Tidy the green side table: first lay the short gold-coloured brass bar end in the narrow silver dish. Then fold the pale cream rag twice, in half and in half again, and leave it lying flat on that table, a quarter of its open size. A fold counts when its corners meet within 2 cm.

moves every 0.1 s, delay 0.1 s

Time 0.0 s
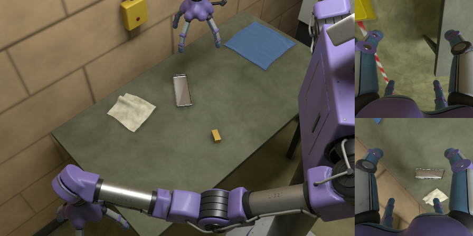C552 R512752562500600500442500419195t500390679i609500679m500609679r391500679 L425786369500600500513500599195t500610679i610500679m500390679r390500679

hold
Ri503500499r497500499
Ri513500494r487500494
Ri523500489r477500489
Ri526500486r474500486
Ri523500486r477500486
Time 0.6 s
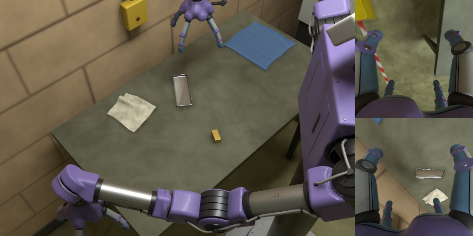C552 R512752562500600500442500419195t500390679i630500670m500609679r370500670 L425786369500600500513500599195t500610679i610500679m500390679r390500679

Ri516500488r484500488
hold
hold
Rt500501500i502500498m500498500r496500496
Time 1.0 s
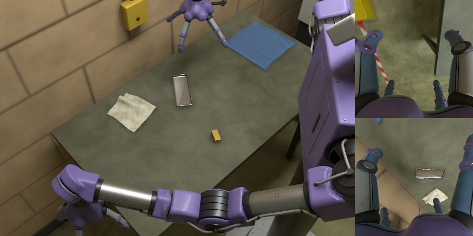C552 R512752562500600500442500419195t500390679i645500658m500609679r355500658 L425787369500600500513500599195t500610679i610500679m500390679r390500679

Rt500503501m500493502r498500498
Rt500521506m500486504r511500509
Rt500521506m500486504r511500509
Rt500521505m500486503r511500509
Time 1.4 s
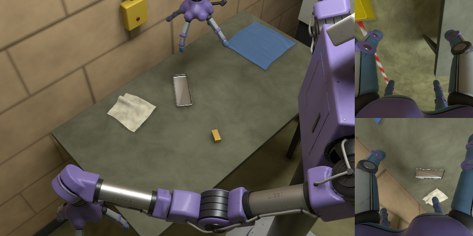C552 R512752562500600500442500419172t500406684i646500658m500598682r360500663 L425787369500600500513500599195t500610679i610500679m500390679r390500679

Rt500518503m500486503r512500508
Rt500515502m500486502r512500508
Rt500512501m500486502r512500508
Rt500508499m500486501r513500507
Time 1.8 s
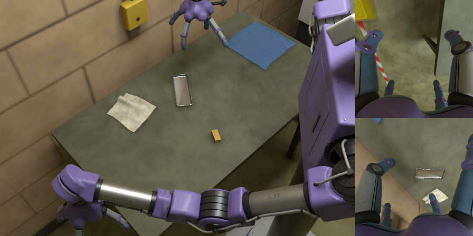C552 R512752562500600500442500419137t500426687i646500657m500582685r373500672 L425787369500600500513500599195t500610679i610500679m500390679r390500679

Rt500506499m500486501r513500507
Rt500506498m500487500r513500506
Rt500508498m500490500r513500506
Rt500509498m500493499r514500505
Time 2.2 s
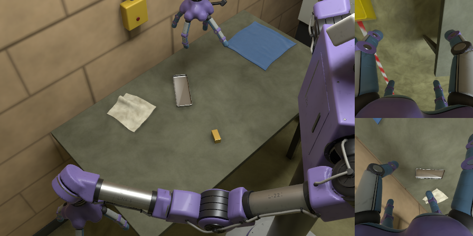C552 R512752562500600500442500419113t500434685i646500657m500567686r388500680 L425787369500600500513500599195t500610679i610500679m500390679r390500679

Rt500510497m500494499r514500505
R502502493498500499500t500509497r514500504
R505504479494501498500t500508496m500496498r514500504
R508507466490502497500t500507497m500496499r514500503
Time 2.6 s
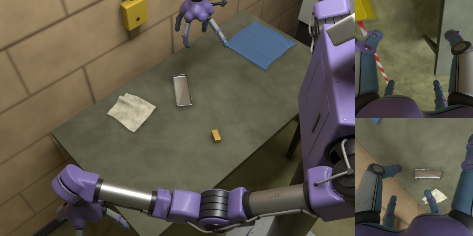C552 R513753558501600496441498419095t500446681i646500657m500561684r405500685 L425787369500600500513500599195t500610679i610500679m500390679r390500679

R510508457487503496500m500496499r514500503
R510507454485504495500m500496498r514500502
R509505452484504495500r514500502
R506503454483506496500m500497498r514500501
